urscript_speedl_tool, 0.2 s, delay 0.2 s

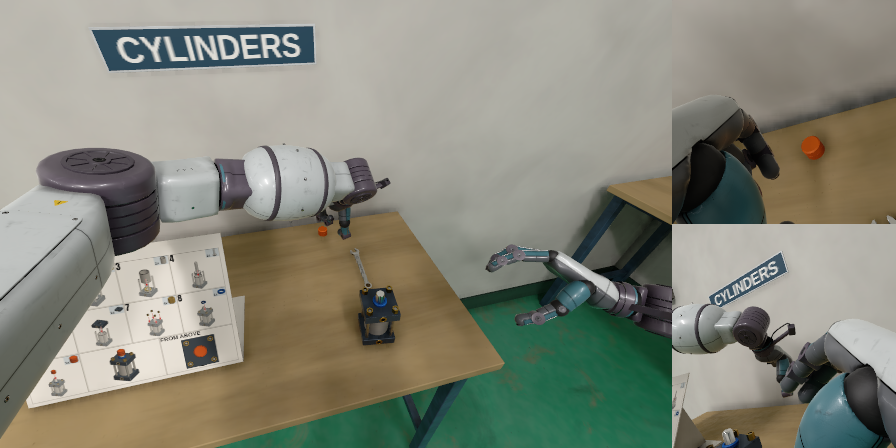R 347 457 369, -90 43 -8, -30 -48 82, 88, tips 21 4 153, 30 112 155, 6 112 154. L -8 547 672, 1 100 -2, 60 -2 -80, 27, tips 24 -25 133, 25 -91 135, 8 -54 93. Base. Camera 1506, 0 61 79, 100 0 0

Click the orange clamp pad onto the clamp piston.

speedl(in_tool([0.000, 0.000, 0.000, 0.00, 0.00, 0.00]), a=5) # right
rq_move(66) # right
set_thumb([0.000, 0.000, 0.000]) # right
set_index([0.000, 0.000, 0.000]) # right
set_middle([0.000, 0.000, 0.000]) # right
speedl(in_tool([0.073, -0.178, 0.047, 0.01, -0.01, -0.37]), a=5) # left
rq_move(197) # left
set_thumb([0.000, 0.000, 0.000]) # left
set_index([0.000, 0.000, 0.000]) # left
set_middle([0.000, 0.000, 0.000]) # left
set_base([0.000, 0.000, 0.00])
